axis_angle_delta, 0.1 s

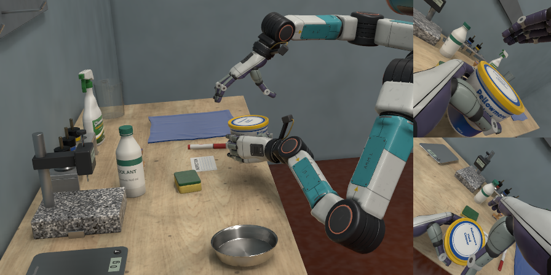R 527 184 240, 0 0 -100, 63 78 0, 93, tips 15 -31 109, 21 125 105, 4 126 108, -13 127 105, -30 120 82. L 529 185 133, 72 -69 -11, -69 -72 0, 93, tips 13 16 120, 20 -100 120, 3 -95 123, -13 -95 121, -28 -102 98. Camera -585 1485 714, 66 -68 -32, -73 -68 -7

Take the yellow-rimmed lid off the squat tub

right position: -0.1 -0.1 -0.9; thumb: 0.0 0.0 0.0; index: 0.0 -0.1 0.0; middle: 0.0 0.0 -0.1; ring: 0.0 0.0 0.0; little: 0.0 0.0 0.0
left position: -0.1 0.0 0.2; rotation: -0.95 0.31 0.06 0.1; gripper: 8.3; thumb: 0.3 -2.5 0.3; index: -0.1 3.0 0.3; middle: 0.2 2.3 -0.2; ring: 0.0 0.4 0.1; little: 0.0 0.0 0.0
